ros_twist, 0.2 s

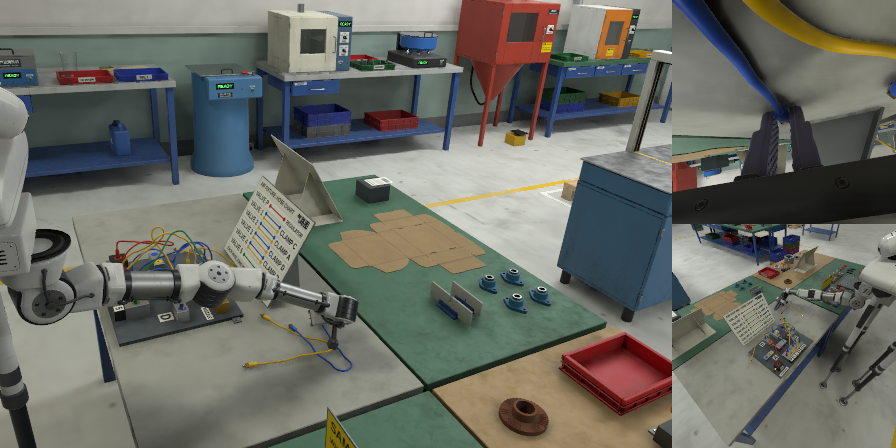R 924 227 15, 0 78 -63, -100 0 0, 13. Base. Camera 394 -1112 1003, 35 83 -43, 93 -36 5

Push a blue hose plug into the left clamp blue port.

twist: {linear: {x: 0.000, y: 0.000, z: 0.000}, angular: {x: 0.00, y: 0.00, z: 0.00}}
gripper: {position: 0.000}
cmd_vel: {linear: {x: 0.000, y: 0.000}, angular: {z: 0.00}}
